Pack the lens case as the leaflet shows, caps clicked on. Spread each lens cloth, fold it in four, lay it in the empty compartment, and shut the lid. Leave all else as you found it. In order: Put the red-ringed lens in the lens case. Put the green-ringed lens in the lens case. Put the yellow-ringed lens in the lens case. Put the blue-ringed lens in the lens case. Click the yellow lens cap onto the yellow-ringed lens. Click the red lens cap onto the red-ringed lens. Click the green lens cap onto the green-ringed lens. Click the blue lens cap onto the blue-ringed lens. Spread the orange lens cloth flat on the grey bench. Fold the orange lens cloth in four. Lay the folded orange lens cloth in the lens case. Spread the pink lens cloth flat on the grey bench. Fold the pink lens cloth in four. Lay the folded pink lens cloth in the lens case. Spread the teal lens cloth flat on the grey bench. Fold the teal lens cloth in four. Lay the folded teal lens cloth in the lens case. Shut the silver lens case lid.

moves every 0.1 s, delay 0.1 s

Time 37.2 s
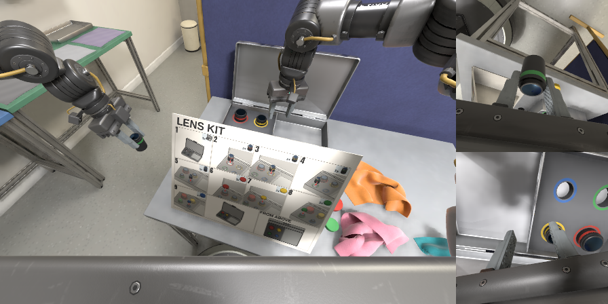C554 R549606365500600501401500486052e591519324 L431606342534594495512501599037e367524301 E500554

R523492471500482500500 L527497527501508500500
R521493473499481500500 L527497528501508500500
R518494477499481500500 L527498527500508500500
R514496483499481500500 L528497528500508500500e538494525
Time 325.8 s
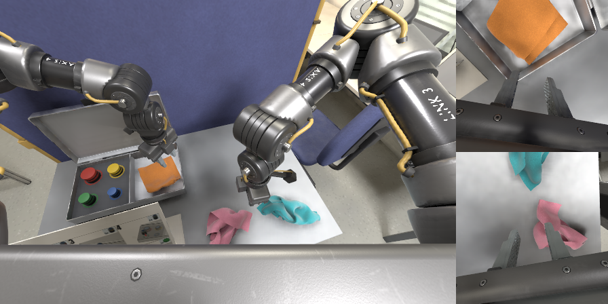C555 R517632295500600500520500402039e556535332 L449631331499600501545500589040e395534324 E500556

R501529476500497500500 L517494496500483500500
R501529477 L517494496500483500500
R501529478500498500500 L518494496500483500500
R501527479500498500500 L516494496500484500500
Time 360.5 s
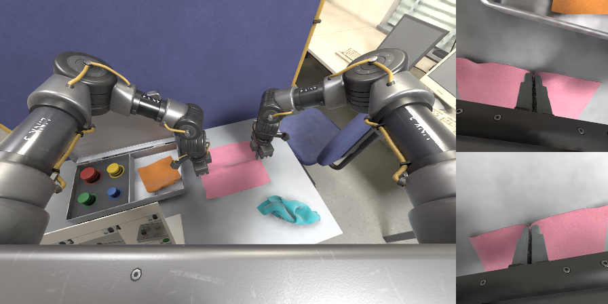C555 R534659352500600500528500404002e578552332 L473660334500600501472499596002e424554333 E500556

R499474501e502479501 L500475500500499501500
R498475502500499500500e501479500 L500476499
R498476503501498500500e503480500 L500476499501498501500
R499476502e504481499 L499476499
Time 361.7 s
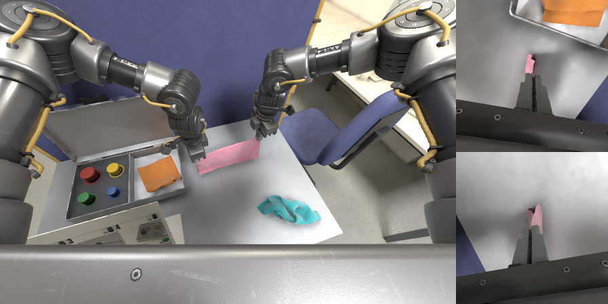C555 R530632359498600505539506408002e578532331 L472633335497600506461494592002e421533332 E500556

R488489517502492501500 L496490502502492501500
R486494518502492501500 L496494503502492501500
R485497519502491501500 L495496503502491501500
R484499519502491501500 L495498504502491501500
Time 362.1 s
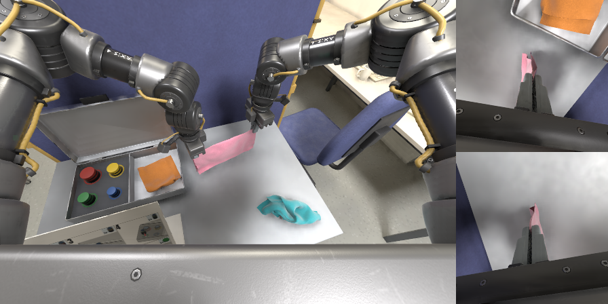C555 R525629366496600507548508413002e573531331 L470629336495600508452491587002e420531331 E500556

R484499520502491501500 L495499504502491501500e503495500
R484499520502492501500 L495499504502491502500e502497501
R484499520502491501500 L495499503502491501500e501497500
R484499519502491501500 L495499503502491501500
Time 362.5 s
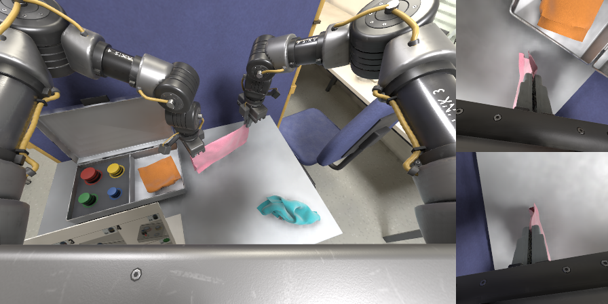C555 R519630374494599509558511419002e565533332 L468630337493599510442488580002e421531331 E500556

R485499519503492502500 L494499504502492501500
R488499515502494501500 L496499503501494501500
R492499510501496501500 L497500501500496501500
hold
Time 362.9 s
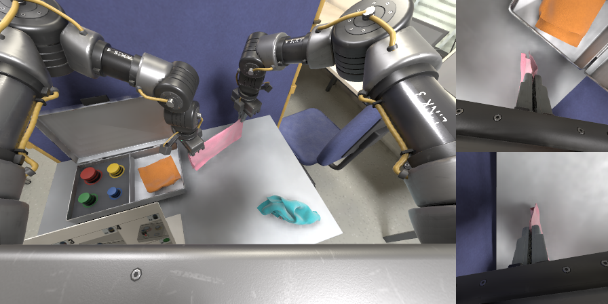C555 R514629380491599510565513425002e560534332 L467630338491599510435486575002e421530331 E500556

R499500501501499500500 L500499500500499500500
hold
hold
hold
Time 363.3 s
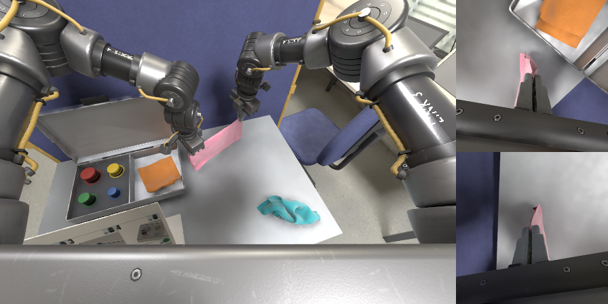C555 R513630380491599511566514426002e559534332 L466629339491599510434486574002e421530331 E500556

hold
hold
hold
hold
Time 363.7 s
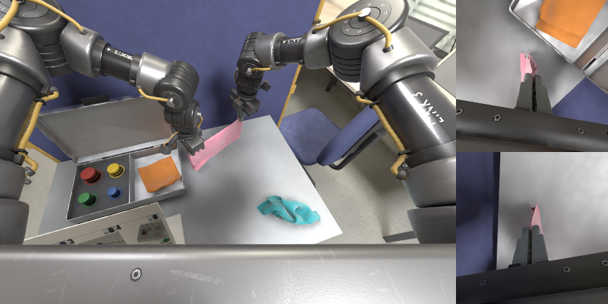C555 R513630380491599511566514426002e559534332 L466629339491599510434486574002e421530331 E500556

hold
hold
hold
hold
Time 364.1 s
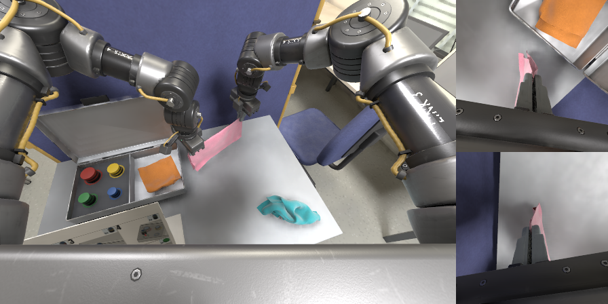C555 R513630380491599511565514426002e559534332 L466629339491599510434486574002e421530331 E500556

hold
hold
hold
hold
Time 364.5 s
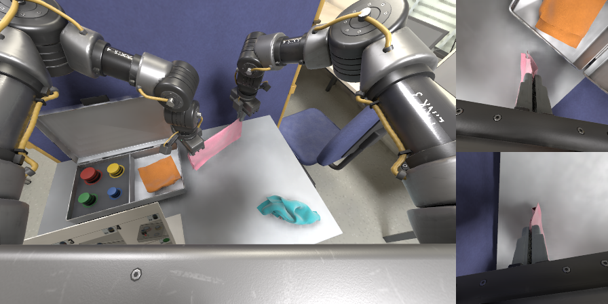C555 R513630380491599511565514426002e559534332 L466629339491599510434486574002e421530331 E500556

hold
hold
hold
hold
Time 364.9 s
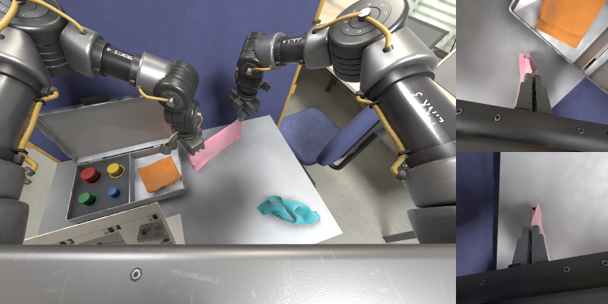C555 R513630380491599511565514426002e559534332 L466629339491599510434486574002e421530331 E500556

hold
hold
R501503499 L501504498
R503507497500500501500 L503507496501500501500
R506511494 L505512493
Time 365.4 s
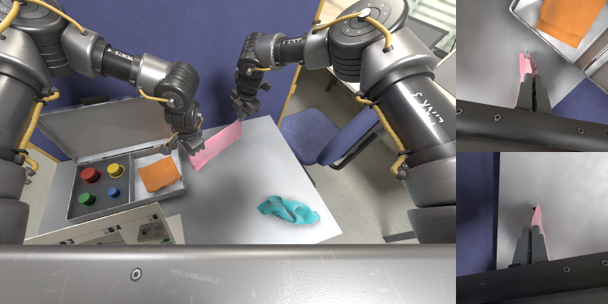C555 R514631380491599511565514426002e560535332 L467631338490599511434486574002e422531331 E500556

R508513491501500502500 L508513491502500501500
R510513489 L510513489
R511511487502499502500 L512511487502500501500
R512509486 L512509486502500502500
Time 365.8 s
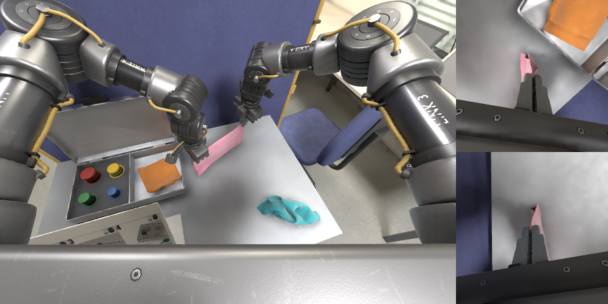C555 R517636376489599512565516426002e567537332 L470636334489599513435483574002e427535332 E500556

R513508485502500501500e520498499 L512509485
R512509486501500501500 L512509486501500502500
R512510486501500502500 L512511487
R512512487501500502500 L512512487502500501500
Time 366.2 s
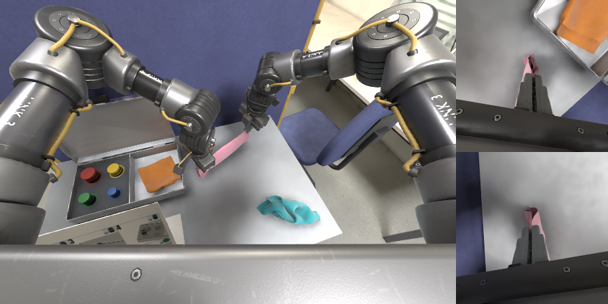C555 R521639371488598514565519427002e572537332 L474639329487598514435481574002e434538333 E500556

R512512487502500502500 L511512487502500501500
R512513488 L511512487502500502500e529505498
R511513488502500501500e519512498 L511513488502499502500e532498497
R510513488502500501500e521517497 L511513488502500502500e530501497
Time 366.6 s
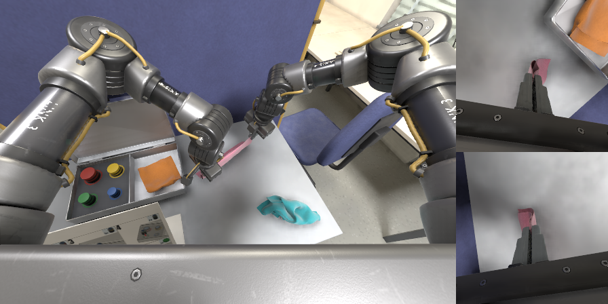C555 R526644366486598516565522427002e582541331 L479644324485597517435477573002e447541333 E500556

R511513487502500502500 L511513489e524507497
R511514488 L511514488501500501500
R510514489502500502500 L511514489502500501500
R509514489 L510514488502500502500
